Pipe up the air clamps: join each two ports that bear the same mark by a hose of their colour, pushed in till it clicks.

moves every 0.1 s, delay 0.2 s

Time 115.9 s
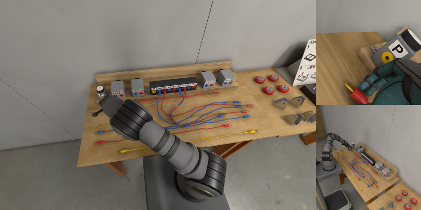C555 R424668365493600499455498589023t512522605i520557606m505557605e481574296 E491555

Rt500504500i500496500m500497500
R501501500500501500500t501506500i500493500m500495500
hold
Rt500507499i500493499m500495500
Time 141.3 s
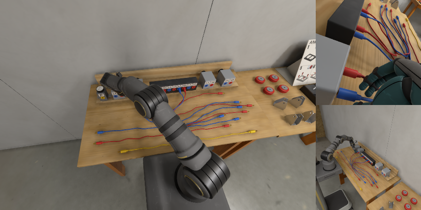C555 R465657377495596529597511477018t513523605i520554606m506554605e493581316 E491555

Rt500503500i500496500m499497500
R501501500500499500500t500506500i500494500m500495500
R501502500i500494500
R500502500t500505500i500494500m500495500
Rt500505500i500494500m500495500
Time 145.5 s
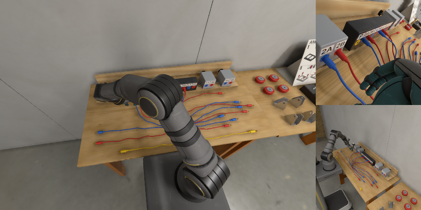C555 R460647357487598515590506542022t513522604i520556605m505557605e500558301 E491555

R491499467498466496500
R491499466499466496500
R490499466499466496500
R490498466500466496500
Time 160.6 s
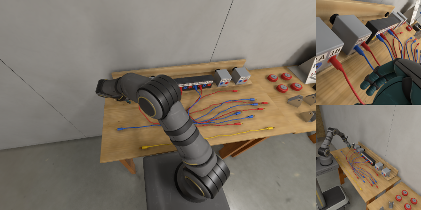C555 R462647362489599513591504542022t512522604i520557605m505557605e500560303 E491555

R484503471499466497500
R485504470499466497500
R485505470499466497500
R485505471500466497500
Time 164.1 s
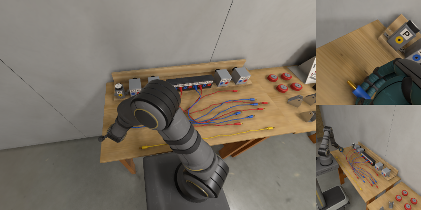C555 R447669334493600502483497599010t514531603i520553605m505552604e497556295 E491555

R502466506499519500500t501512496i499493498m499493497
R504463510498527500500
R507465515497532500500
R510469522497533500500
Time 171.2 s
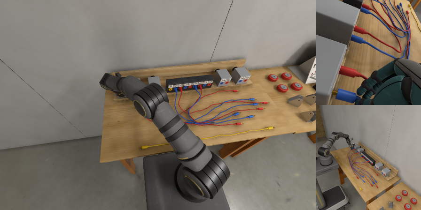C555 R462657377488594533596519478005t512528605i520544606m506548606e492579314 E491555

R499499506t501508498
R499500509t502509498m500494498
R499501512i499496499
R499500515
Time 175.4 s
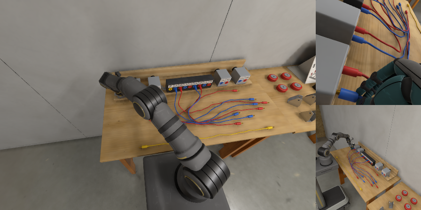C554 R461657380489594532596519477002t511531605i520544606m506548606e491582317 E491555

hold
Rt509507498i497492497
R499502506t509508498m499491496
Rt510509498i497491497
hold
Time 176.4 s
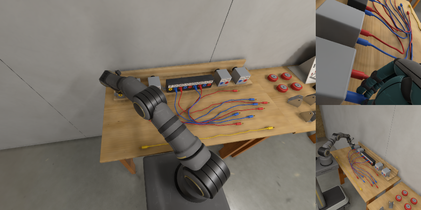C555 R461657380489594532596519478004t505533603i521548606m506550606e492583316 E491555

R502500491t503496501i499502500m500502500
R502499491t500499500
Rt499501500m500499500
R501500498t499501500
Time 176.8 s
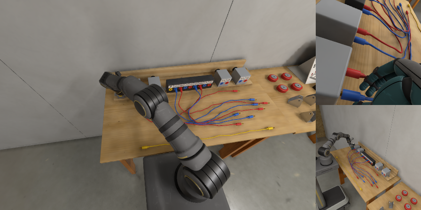C555 R461657378489594533596519478019t514523605i520555606m505555605e493580315 E491555

hold
hold
R501502500500499501500t500503500i500496500m500498501
R501504500t500505500i500494500m500496501
Rt500505500i500494500m500495500
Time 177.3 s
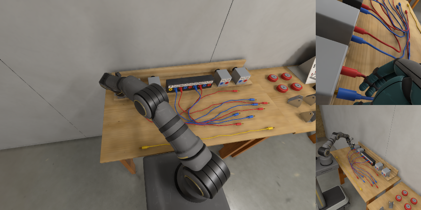C555 R461658377488594532596519478017t513525605i520554606m505554605e493579315 E491555

Rt500505500i500493500m500494500
Rt500505500i500493500m500494500
R501500500500499500500t500505500i500493499m500494500
Rt500500499i500497499m500493499
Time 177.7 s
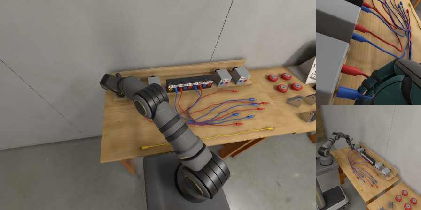C555 R461659377488594532596520478004t513530605i520546606m505548606e493579315 E491555

R501500501501500500500t500500499m500493499
R501499501m500493499
R501499502500501500500t501511497i499494498m500496497
R500498503t503526490i496487495m499490493
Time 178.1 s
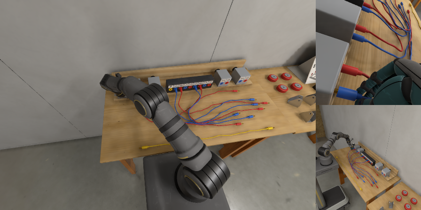C555 R461659377488594533596520479002t512529605i520544606m505542606e493579315 E491555

R500499504t506537479i494481490m498485488
R499498506t507537476i494479488m499484488
R500498508t508534478m500487491
R500497511
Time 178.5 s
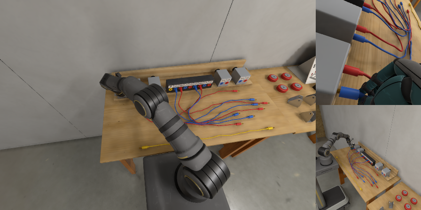C555 R461659378488594532596520478000t511536603i520544606m504537602e493580315 E491555

R500497515
R499497517
R500498518i493477488
R500498518
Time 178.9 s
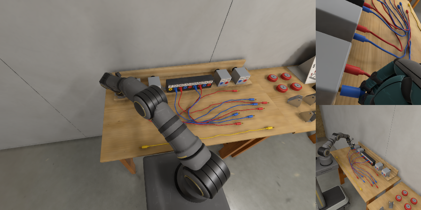C555 R461659379489594531596519478000t512537602i520545606m505537602e492582317 E491555

hold
hold
hold
R502498505501500500500
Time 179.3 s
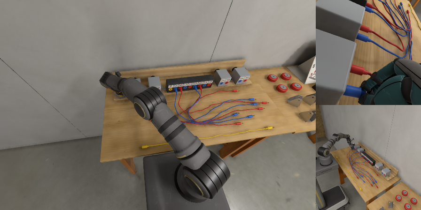C554 R460659381489594531596519477000t512537602i520545606m505537602e492585318 E491555

R503499498500500500500t505522487i496484492m500495496
R504499496t502502498i499501499m501508501
R505499497t501487502i501512500m500518503
R505497497t501484502i501513500m501519503
R504494498t501484502i500510499m502515502
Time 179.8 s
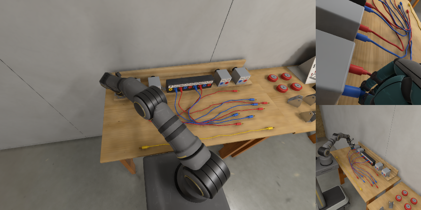C555 R461660378488594531596519477000t512536602i520546606m504541602e492582316 E491555

R501488498t500492501i499503499m502507501
R501483497500498500500t500498500
R502481495499491499500t500502500
R503482492498483498500t500502500m500500501
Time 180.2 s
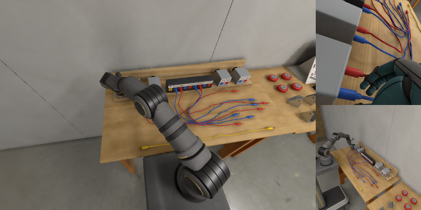C555 R461658378489594531596519477024t513520604i520557605m506558605e493581315 E491555

R503486491496474497500m499498500
R503489490496469497500
R503491490496466496500
R503493490497466496500
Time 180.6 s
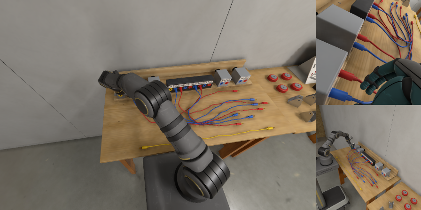C555 R462651375485595526599516498023t513522604i520557605m506558606e496570311 E491555

R503494489497466495500
R503495489498466495500e516478489
R503495489498466495500
R503495489499466495500
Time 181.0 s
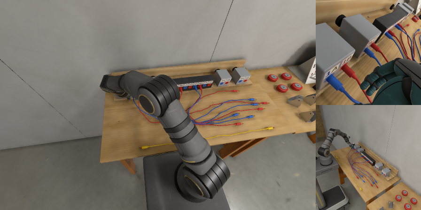C555 R462649371481597515592512537022t513522604i520557605m505557605e500562307 E491555

R502496488499466495500
R502497488500466495500
R502497488500466495500
R503497488501466495500
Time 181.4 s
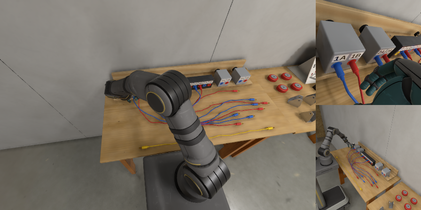C555 R463648367483598506570507571022t513522604i520557605m505557605e506555302 E491555

R503497488502466495500
R503497488502466495500
R502497487502466496500
R502497487503466496500
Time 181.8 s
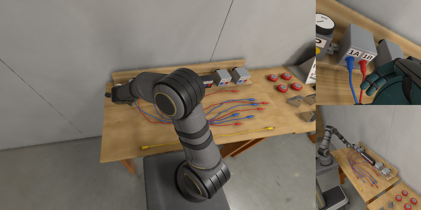C555 R464647362488599502535503593022t513522604i520557605m505557605e511550297 E491555

R502497486503468497500
R503498486503472497500
R503498490501482498500
hold
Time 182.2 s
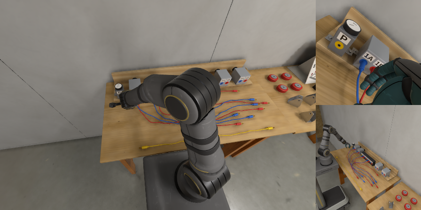C555 R464646358492600501496498600022t513522604i520557605m505557605e515546292 E491555

R501499500500498500500
hold
hold
R501500500
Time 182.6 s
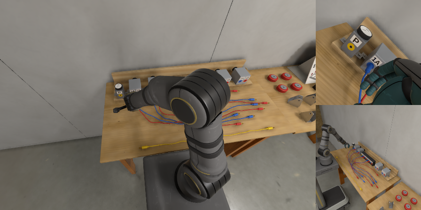C555 R465646356494600501484498599022t513522604i520557605m505557605e516546291 E491555

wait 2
B499500500
B493498500
B481494500
B466490500
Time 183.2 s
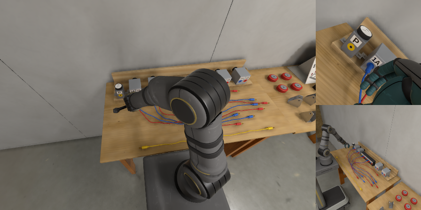C555 R465646355494600501484498599022t513522604i520557605m505557605e516546290 E491555

B453486500
B445483499
B440482499
B438482500
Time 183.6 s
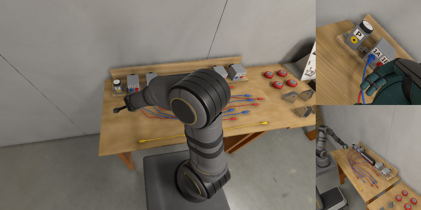C555 R465646355494600501484498599022t513522604i520557605m505557605e518546288 E491555

B441482500
B447484500
B458487500
B470491500
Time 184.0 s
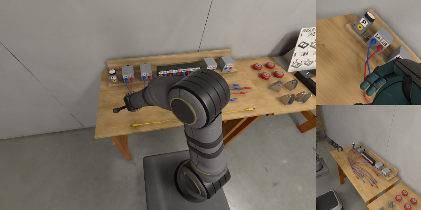C555 R465646356494600502484497599022t513522604i520557605m505557605e517546290 E491555

B485495500
hold
hold
hold
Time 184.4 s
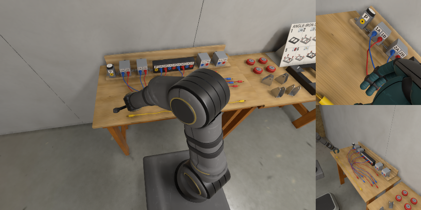C555 R464646356493600502484497599022t513522604i520557605m505557605e516546292 E491555

hold
hold
hold
R495515500
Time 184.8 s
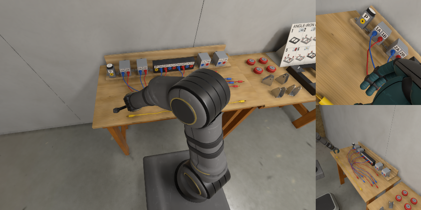C555 R465646356494600502484497599022t513522604i520557605m505557605e516546291 E491555

R490530499
R486542499
R486540499
R491528499
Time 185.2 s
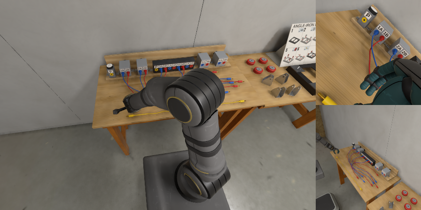C555 R462652355494600501484498599022t513522604i520557605m505557605e511549296 E491555

hold
hold
hold
R501503501500499500500
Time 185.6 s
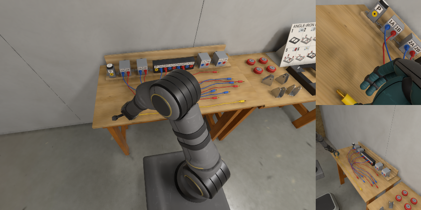C555 R459661355494600501485498599022t513522604i520557605m505557605e507553299 E491555

R500508501500498500500
R501514501
R501517500
R501516500
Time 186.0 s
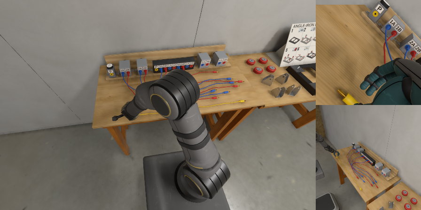C555 R459663355494600501483498599022t513522604i520557605m505557605e506554301 E491555

R500513500
R500508500
hold
hold
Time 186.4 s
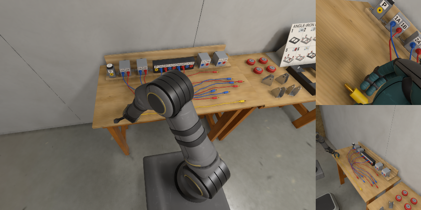C555 R459668355494600501483497598022t513522604i520557605m505557605e504557303 E491555

hold
Rt500504500i500497500m500495500
hold
R501501501500501500500t500505500i500497500m500495500
R501501501t500505500i500496501m500495500
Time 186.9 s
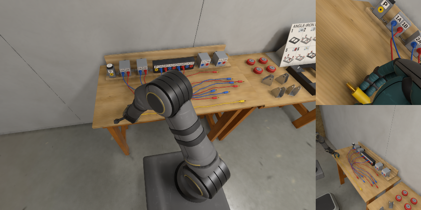C555 R459668355494600501483498598019t512523605i520555605m505554605e504557304 E491555

Rt500506500m500495500
R501499501500502500500t500506500i500495500m500495500
R501492502500506500500t500503500i500493500m500499500
R501484503500512500500t500502499i500494499
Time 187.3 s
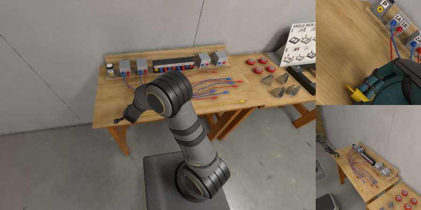C555 R459668355493600501484498599012t513525605i520550606m505549606e504557303 E491555

R500479503500520500500t501510497i500497498m500496498
R500479503500528500500t502517495i499496498m500492497
R500481504500533500500t503521493i498494497m499490495
R500482505499535500500i498492497
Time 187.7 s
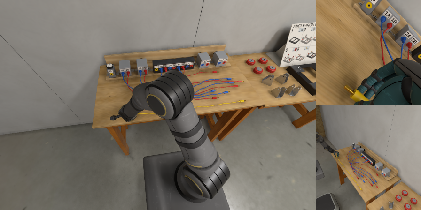C555 R459662356494600503504498600009t512527605i520549606m506549606e504555301 E491555

R499483507499535500500
R499484509499535500500
R498485511499535500500
R499486513499535500500
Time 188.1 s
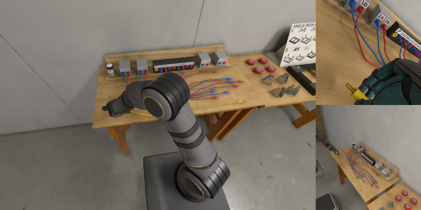C555 R459656358495600504545498589008t513528605i520549605m505549606e501557301 E491555

R499488515499535500500
R498490516500535501500
R498491517500535501500
R498493517500534501500
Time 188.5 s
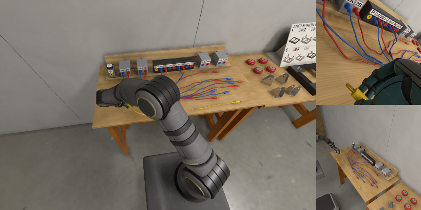C555 R458652363497600505578499563008t513528605i520549605m505549606e497564305 E491555

R498494518500534500500
R498496518500533500500
R499497513500523500500
hold
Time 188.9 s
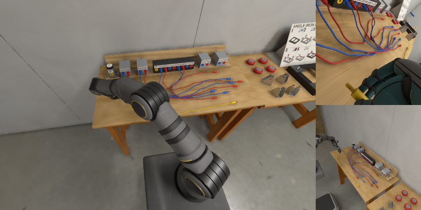C555 R457650369499600506597500526008t513528605i520549605m505549606e491576311 E491555

hold
hold
hold
hold
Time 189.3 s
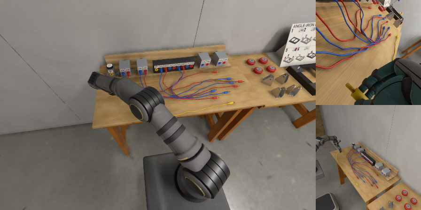C555 R457650370499600506599500516008t513528605i520549605m505549606e490581313 E491555

hold
hold
R501499501
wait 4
B505504500
B515512500
R499500502500501500500 B526521500
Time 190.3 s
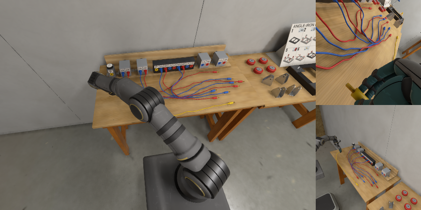C555 R457650371499600506599500517008t513528605i520549605m505549606e489581313 E491555

R498502503 B536528499
B544534499
B549539499
B552542499
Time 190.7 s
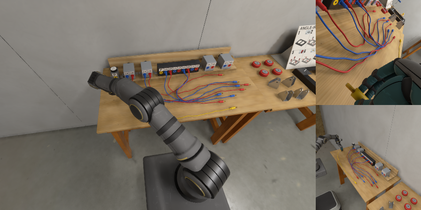C555 R457650371499600506599500516008t513528605i520549605m505549606e489581313 E491555

B553543499
B552541499
B547537499
Rt502518494 B540532499
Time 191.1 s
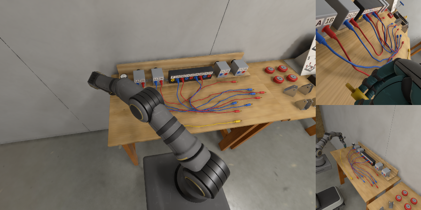C555 R457650371499600506599500516008t513528605i520549605m505549606e490581312 E491555

R502498499 B532525499
B522517499
B511508500
hold
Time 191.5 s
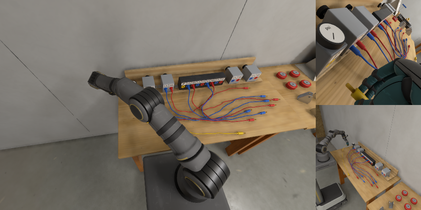C555 R457650370499600506599500516009t512528605i520549605m505549606e490581312 E491555

hold
hold
hold
hold
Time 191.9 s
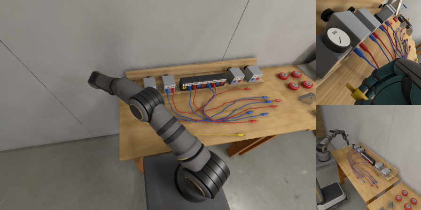C555 R457650371499600506599500516009t512528605i520549605m505549606e489581313 E491555

hold
R508500503
R515503507
R523508512
R524514515500499500500
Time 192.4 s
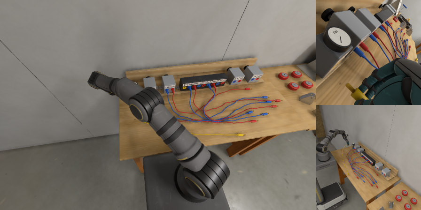C555 R458650371499600506599500516009t512527605i520549605m505549606e490580313 E491555

R518517514
R511518512
R505513507
hold
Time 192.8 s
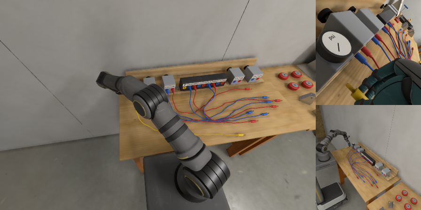C555 R464655376499600506599500517009t513527605i520549605m505548606e492581315 E491555

R501501501500500501500
hold
hold
hold
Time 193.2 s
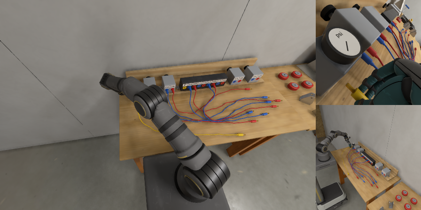C555 R465657377499600506599500517009t513527605i520549605m505548606e492582316 E491555

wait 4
R502499502498499500500t502522491i498489495m500489494
R502499504497498499500t502523491m500488494
R502499508
R500499510
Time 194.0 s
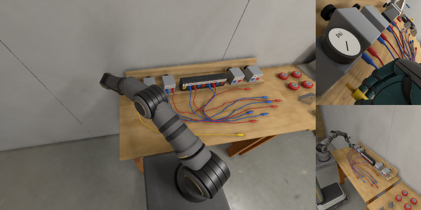C555 R465657377499600505599500517008t512528605i520548605m505548605e493582316 E491555

R500499510
R499500509
R499500511
R499500512
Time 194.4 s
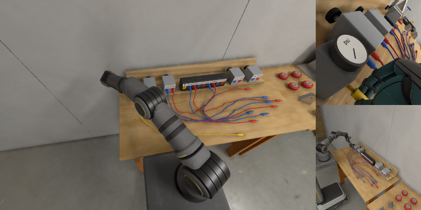C555 R465657380500600503598500518008t512527605i520548605m506548605e492587318 E491555

R499499510500499501500
hold
hold
hold
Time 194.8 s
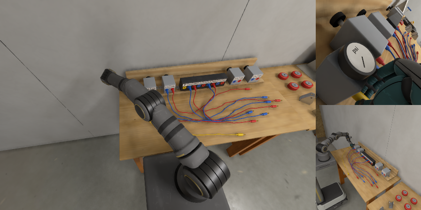C555 R465657383500600503598500519008t511528605i520548605m506548605e491591319 E491555

R501499501t504518494i499492497m498491496
R501499497501501500500t501506498i500497499m499497499
R502501487503506502500t500499500i500501500m501500500
R502502477506511503500m501501500
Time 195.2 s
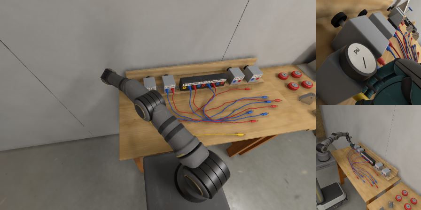C555 R465657383499600503598500519008t511527605i520548605m505548605e492590319 E491555

R502501477509516504500t499499500i500502500m501502500
R502500486510516504500t499498500i500502500m500503500
R501500496507512503500t500496500i500504500m500505500
R501500499t501498500i500503500
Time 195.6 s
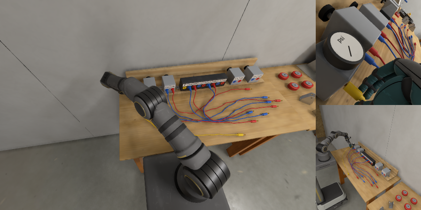C555 R465658377497599511600503506012t511526605i520550605m507550606e492582316 E491555

Rm499503499
R501499500t501501499i500501500
Rm499500500
R501499501500501501500t501505499i500498500m500498500
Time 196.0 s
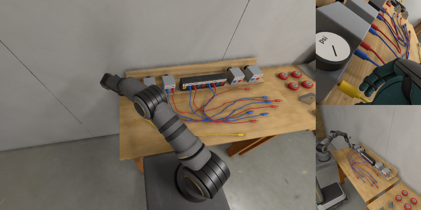C555 R465658376496599516600504498018t512523605i520554605m506555605e492582315 E491555

R500499500503506502500t500505500i500496500m500496500
R499498500507512503500i500496500m500495500
R499498499509516504500t500503500i500496500m500496500
R500499499510516504500t500504500i500496500m500495500
